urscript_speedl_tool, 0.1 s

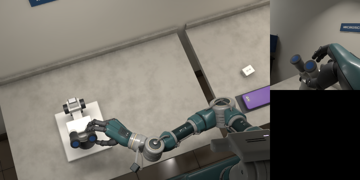R -108 1285 305, -82 58 5, -46 -69 56, 53, tips 15 13 125, 24 81 126, 6 80 125, -10 40 66, -22 40 59. Base. Camera 2373, 3 94 35, 100 -3 0

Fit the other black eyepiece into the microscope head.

speedl(in_tool([0.007, -0.010, -0.129, 0.00, 0.00, 0.00]), a=5)
rq_move(115)
set_thumb([0.000, 0.000, 0.000])
set_index([0.000, 0.000, 0.000])
set_middle([0.000, 0.000, 0.000])
set_ring([0.000, 0.000, 0.000])
set_little([0.000, 0.000, 0.000])
set_base([0.000, 0.000, 0.00])
